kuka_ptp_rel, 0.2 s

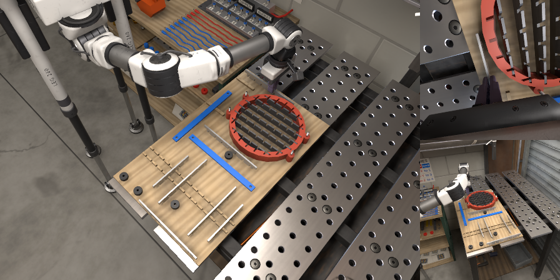R joints -5 107 -96 83 -73 87 77, 642 418 37, 1 0 -100, 15 -99 0, 3. Torso joints 638. Base. Camera 1077 -176 859, -41 32 -85, 60 80 1

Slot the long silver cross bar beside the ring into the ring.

PTP_REL {A1 0.03, A2 1.48, A3 1.27, A4 -0.94, A5 1.29, A6 1.71, A7 -1.14}
GRIP(0.0)
